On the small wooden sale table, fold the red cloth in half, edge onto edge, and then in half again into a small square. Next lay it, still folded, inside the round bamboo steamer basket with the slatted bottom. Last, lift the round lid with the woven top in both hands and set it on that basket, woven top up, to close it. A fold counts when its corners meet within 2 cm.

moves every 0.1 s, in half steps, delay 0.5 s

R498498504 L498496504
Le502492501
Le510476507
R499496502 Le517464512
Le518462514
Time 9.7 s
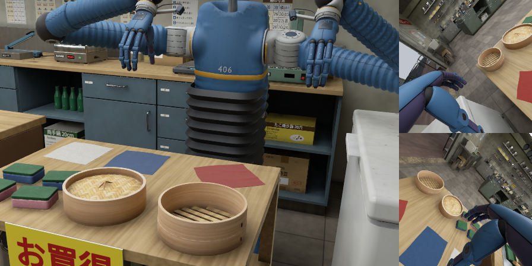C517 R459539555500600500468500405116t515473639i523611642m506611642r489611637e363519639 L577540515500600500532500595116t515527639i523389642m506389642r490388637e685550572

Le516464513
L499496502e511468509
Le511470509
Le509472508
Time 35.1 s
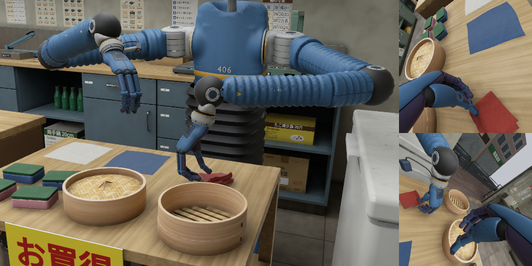C517 R453564518504600492551491415040t514514644i523569642m506569642r490569637e365544635 L505609516535593510589464527022t515477644i523440642m506440642r489439637e627547539

R499496502 L499496502
hold
L507504499499498502500
R501496503 L515518496498494506500
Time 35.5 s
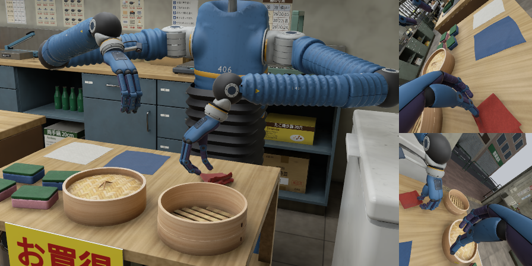C517 R453564518504600492551491415040t514514644i523569642m506569642r490569637e365543635 L506606516517598505594483528024t515478644i523439642m506439642r489438638e639549543

L517526496498494506500
L509526499
L502522501
L499520502
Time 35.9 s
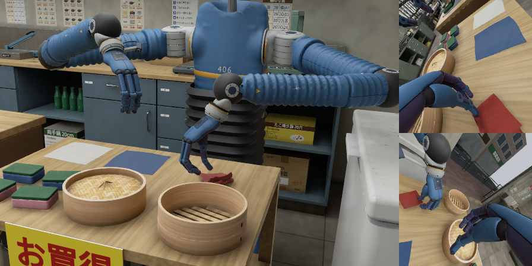C517 R453564518504600492551491415040t514514644i523569642m506569642r490569637e365543635 L506606516516599505594483528024t515478644i523439642m506439642r489438638e640549543

L502514501t500499500i500501500m500501500r500503500
L504508502t500495500i500503499m500502499r500507500
L506500502501500498500t500499500i500502500m500502500r500501500
L505498504t500496500i500504500m500504500r500502500
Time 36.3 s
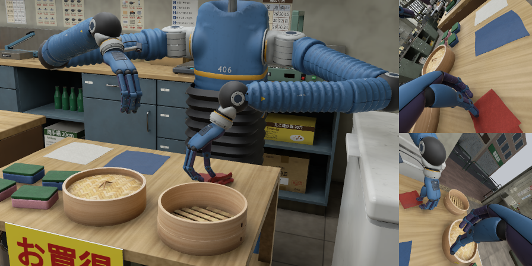C517 R453564518504600492551491415040t514514644i523569642m506569642r490569637e365544635 L508612515514599504594486531024t515478644i523439642m506439642r489438638e643552545

L505498504501500498500t500495499i500504500m500504500r500503500
L506498502t500495500i500505500m500505500
L506498502501500498500t500495499i500504500m500505500r500505500
L506498502t500497500i500504500m500505500r500504500
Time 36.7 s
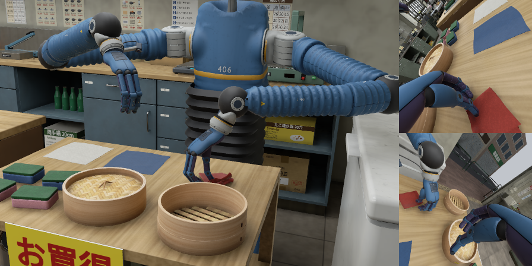C517 R453564518504600492551491415040t514514644i523569642m506569642r490569637e365543635 L508615515514599504594486531020t515476644i523441642m506440642r489442638e643554545

L505498504501500498500t500495500i500501500m500500499r500505500
L505496504t501491500i499504499m500501499r500505500
L503496503501500498500t501487499i499505498m500502499
hold
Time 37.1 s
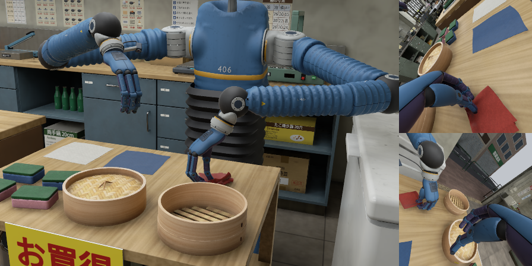C517 R453564518504600492551491415040t514514644i523569642m506569642r490569637e365544635 L509615515515599505594484531010t515471644i523446642m506445642r489445638e643554545

L506488502501500494500i500504498m500503499r500502500
L513472506504500486500t500491499i499505498m500503499e487474490
L517456507506500481500
L518444508507500479500m500503499r500501500
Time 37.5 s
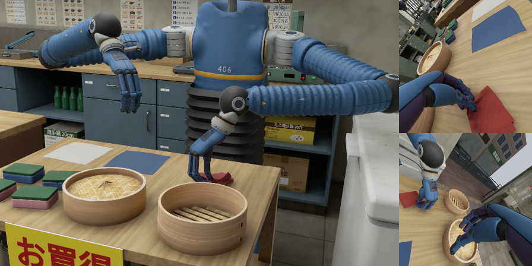C517 R453564518504600492551491415040t514514644i523569642m506569642r490569637e365544635 L510615516516599505594483531002t515465644i522449642m506447641r489451638e644553545

L518438508507500479500
L518432508505500483500
L517428507504500486500
L515424506503500488500e483458493
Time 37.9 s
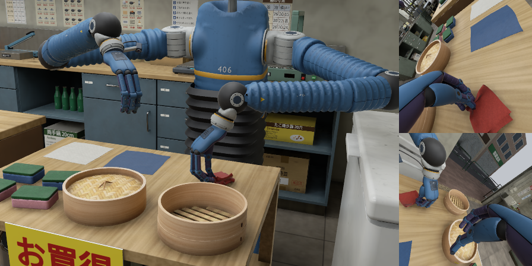C517 R453564518504600492551491415040t514514644i523569642m506569642r490569637e365544635 L513610517524597508592474530000t515462644i522450641m506449641r489454638e642549544

L511440505504500491500
L505468504
hold
L500496500
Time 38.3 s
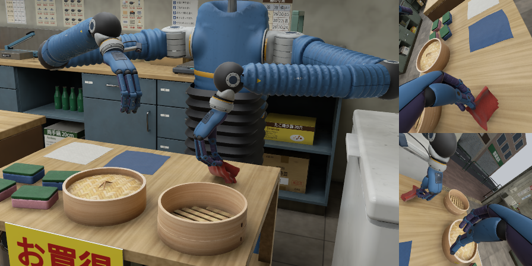C517 R453564518504600492551491415040t514514644i523569642m506569642r490569637e365544635 L517599518535593511588463529000t515462644i522450641m506449641r489454638e640543542

hold
hold
Li500505499
hold
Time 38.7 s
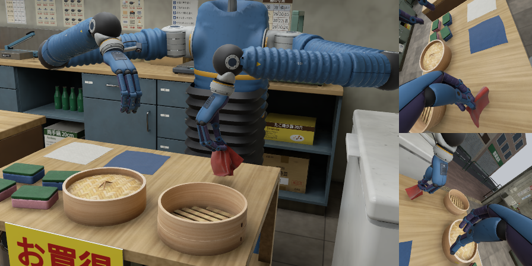C517 R453564518504600492551491415040t514514644i523569642m506569642r490569637e365543635 L519589519540591513586458528000t515462644i522450641m506449641r489454638e638536541

hold
Lt501491499i499503499m500504499r500501500
hold
hold
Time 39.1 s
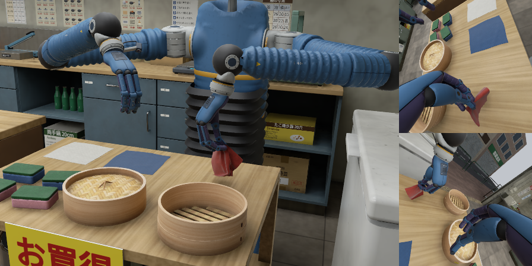C517 R453564518504600492551491415040t514514644i523569642m506569642r490569637e365543635 L519589519540591513586458528000t515462644i522451641m506449641r489454638e638536541

Lm499505499r500501500
hold
Li499504498
Li499505498
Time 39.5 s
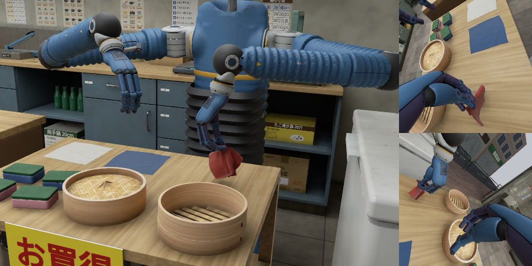C517 R453564518504600492551491415040t514514644i523569642m506569642r490569637e365543635 L519589519540591513586458528000t515461644i523453641m506449642r489455638e638536541

hold
hold
hold
hold
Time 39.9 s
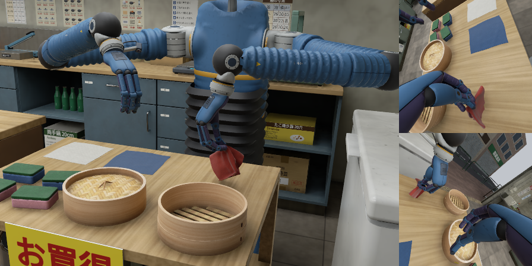C517 R453564518504600492551491415040t514514644i523569642m506569642r490569637e365543635 L519589519540591513586458528000t515461644i522452642m506450643r489456638e638536541

hold
hold
hold
hold
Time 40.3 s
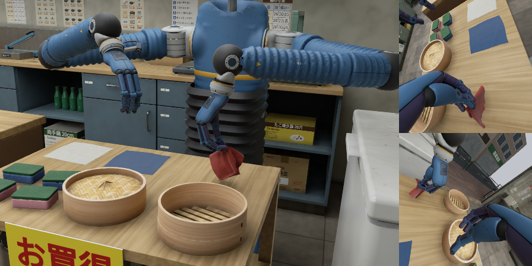C517 R453564518504600492551491415040t514514644i523569642m506569642r490569637e365543635 L519589519540591513586458528000t515461644i523452642m505450643r489456638e638536541

hold
hold
hold
hold
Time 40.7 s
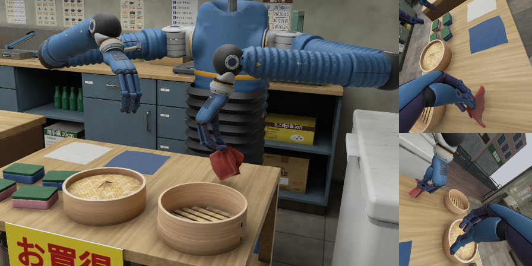C517 R453564518504600492551491415040t514514644i523569642m506569642r490569637e365543635 L519589519540591513586458528000t515461644i523453642m505450643r489456638e638536541

hold
L511472465
L522448429
L528440410
L528452410499500502500e491482496
L529464403e487486494
L530476400e483496495
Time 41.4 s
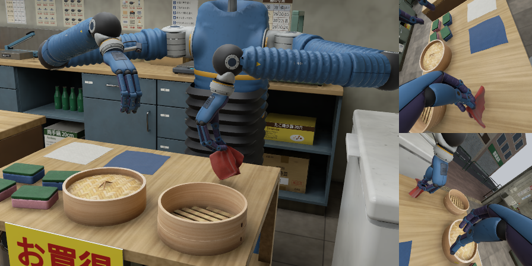C517 R453564518504600492551491415040t514514644i523569642m506569642r490569637e365543635 L519589519540591513586458528000t515461644i523453642m505450643r489456638e638536541

L529484397497500501500e475502492
L529486397e473500493
L531494398497500501500e467504490
L528492399e460502487
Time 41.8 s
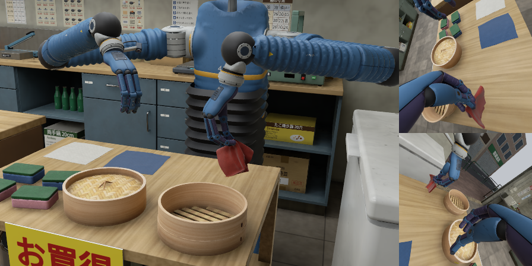C517 R453564518504600492551491415040t514514644i523569642m506569642r490569637e365543635 L524579502539591513586458528000t515461644i523453642m505450643r489456638e638532541

L521510420e460510487
L510528441e460518487
L495538465e466518492
L482552486499500497500
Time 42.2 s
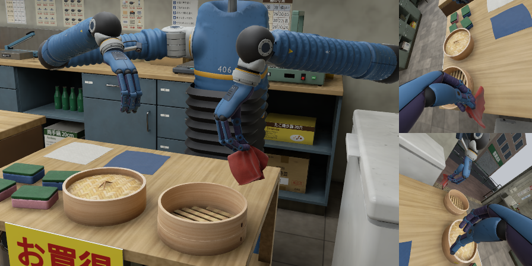C517 R453564518504600492551491415040t514514644i523569642m506569642r490569637e365544635 L530576480538591513587459529000t515461643i523453642m505450643r489456638e635531540

L466550492500500496500
L456540490501500494500
L453536488
L455534487501500498500
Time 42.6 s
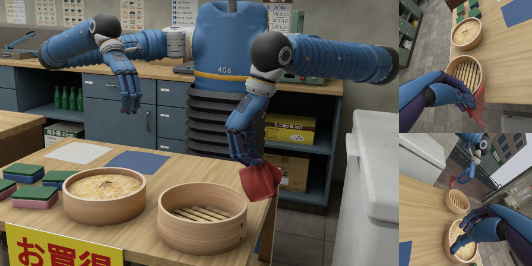C517 R453564518504600492551491415040t514514644i523569642m506569642r490569637e365544635 L534579461538592513587460529000t515461643i523453642m505450643r489456638e627533538

L461536490
L465536491
L466536492497502501500
L467534490497500503500e456518496
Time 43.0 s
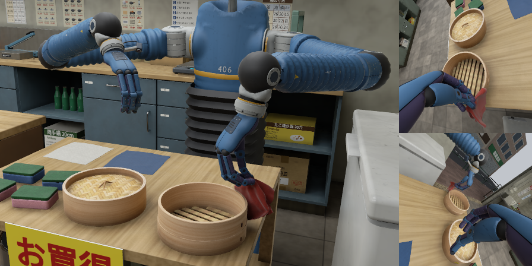C517 R453564518504600492551491415040t514514644i523569642m506569642r490569637e365543635 L528588458540590514586457529000t515461643i523453642m505450643r489456638e620536536

L467528490498500506500
L469524491496500509500
L466520492494500513500
L467518490494500515500
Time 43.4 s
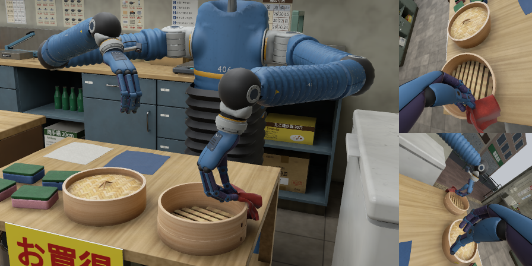C517 R453564518504600492551491415040t514514644i523569642m506569642r490569637e365543635 L520597456541590515585456529000t515461643i523453642m505450643r489456638e609540535

L469516491494500519500
L471512492492500525500
L473508493489500530500
L479506493488500532500
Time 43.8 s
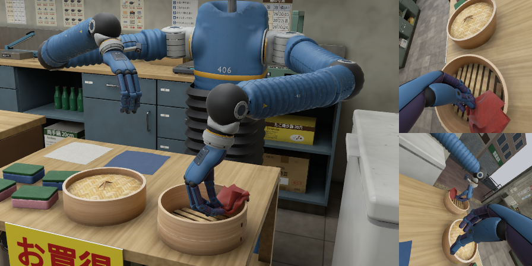C517 R453564518504600492551491415040t514514644i523569642m506569642r490569637e365544635 L512604453538592513587460529000t515461643i523453642m505450643r489456638e603543534

L488502497492500523500
hold
L499496502
hold
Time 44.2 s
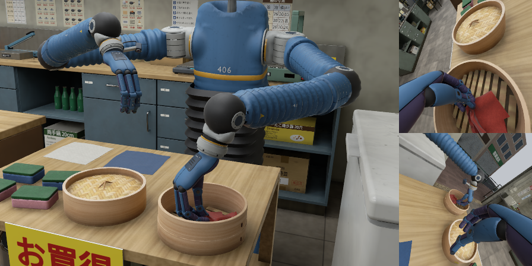C517 R453564518504600492551491415040t514514644i523569642m506569642r490569637e365544635 L504608451525596508591473531000t515461643i523453642m505450643r489456638e603548535

hold
L501496503498500504500t501492499i499504498
L504496502497500507500t501497500i500502500m500503499r500497500e504506502
L504496502498500510500t500506500i500496500m501498499r500492500
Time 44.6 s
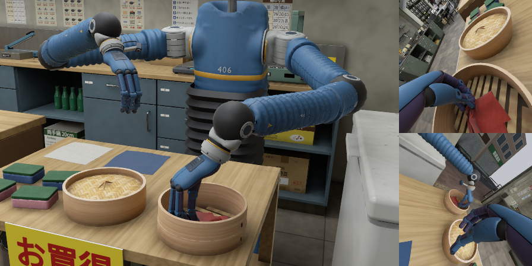C517 R453564518504600492551491415040t514514644i523569642m506569642r490569637e365544635 L500609449510599503594489532000t515461643i523453642m505450643r489456638e608553536

L502494501497500512500t500505500i500498500m501500499r500494500
L501498503496500509500t500509501i500495500m500497500r500494500
L504496502495500511500t500503500i500499500m500499500r500498500
L501494503495500517500t500505500i500496500m500496500r500496500
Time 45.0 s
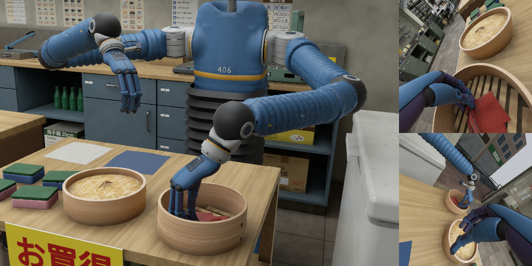C517 R453564518504600492551491415040t514514644i523569642m506569642r490569637e365544635 L500609449509600503594490532000t515461643i523453642m505450643r489456638e608554536

L501492503493500521500t500502500i500498500m500498500
L500484504494500519500t500506500i500495500m500495500r500495500
L503474503496500514500t500502500i500499500m500499500r500499500
L502466510499500502500t500504500i500496500m500496500r500496500
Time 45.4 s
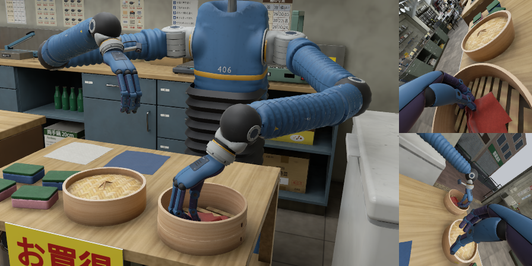C517 R453564518504600492551491415040t514514644i523569642m506569642r490569637e365544635 L500609449502600500595498532003t515467644i523449642m506449642r489449638e612555537

L507464518503500488500t500502500i500498500m500498500r500498500
L511474531508500477500t500506500i500495500m500495500r500495500
L515490541511500470500t500502500i500499500m500499500r500499500e481460489
L517498547512500468500t500505500i500496500m500496500r500496500e482464492
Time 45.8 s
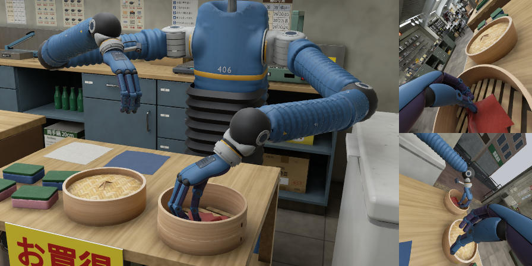C517 R453564518504600492551491415040t514514644i523569642m506569642r490569637e365544635 L499608449490599496594511532011t515471644i523445642m506445642r489444638e618559538

L517498547512500468500t500507500i500494500m500494500r500494500e477468492
L513498530507500479500t500507500i500494500
hold
hold
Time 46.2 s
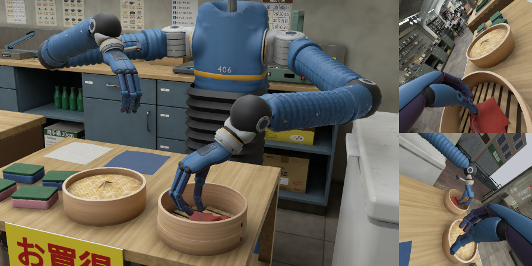C517 R453564518504600492551491415040t514514644i523569642m506569642r490569637e365544635 L501603452496600498595505532018t515475644i523442642m506441642r489441638e619555538

Li500499500
hold
hold
L500496504
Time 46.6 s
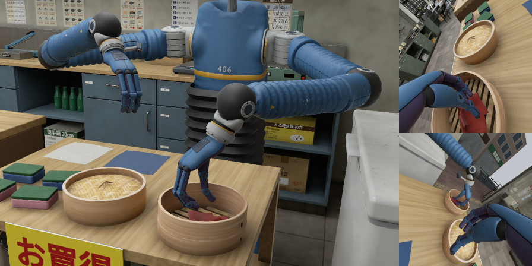C517 R453564518504600492551491415040t514514644i523569642m506569642r490569637e365543635 L505603461516599505593483532032t515482644i523435642m506435642r489434638e618548537

L500494504
hold
hold
hold
L501508507497510512500t500499500i500501500m500501500r500501500
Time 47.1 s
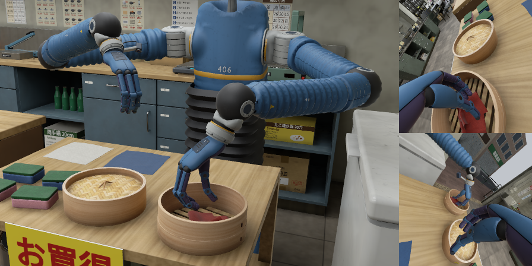C517 R453564518504600492551491415040t514514644i523569642m506569642r490569637e365544635 L505603461516599505593483531034t515483644i523434642m506434642r489433638e617548536

L503520514494518524500t500497500r500502500
L507528514493516525500t500493501i500503500m500502500
L507524509496512520500t500499500i500502500
L504522506496508514500t500497500
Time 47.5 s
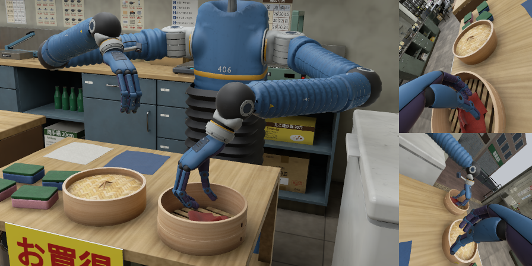C517 R453564518504600492551491415040t514514644i523569642m506569642r490569637e365543635 L505603461516599505593483531034t515483644i523434642m506434642r489433638e618548536

L500520504499504508500t500503499
L499514502500500504500
L501508503t500501500i500501500m500501500r500501500
L501502503499500502500
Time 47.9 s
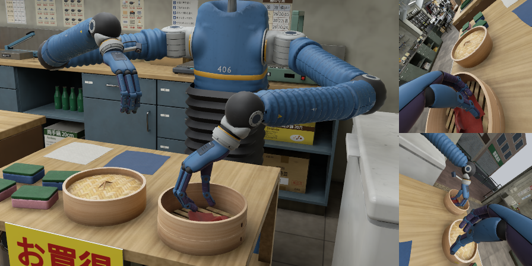C517 R453564518504600492551491415040t514514644i523569642m506569642r490569637e365544635 L504607463504600501597495523030t515480645i523435642m506435642r489435638e624554539

L499502502t500498500r500502500
L497502501500500500500t500499500r500503500
L496502500501500498500t500495501i500502500m500501500r500505500
L493502501t501490500i500504499m500502499
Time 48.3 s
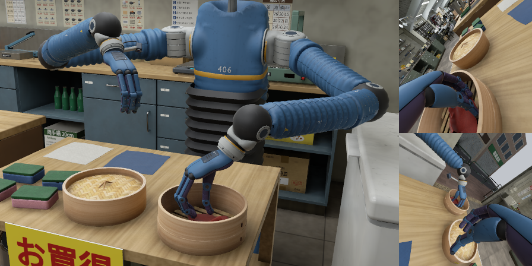C517 R453564518504600492551491415040t514514644i523569642m506569642r490569637e365544635 L504611463497600500598503520028t515480644i523436642m506436642r489435638e626560540

L493502501501500498500t501488500i499505498m500503499
L494502499t501489500r500502500
L496502500499500497500t501491500i500504500m500504500r500503500
L496500500500500496500t500492500i500504500m500504500r500504500
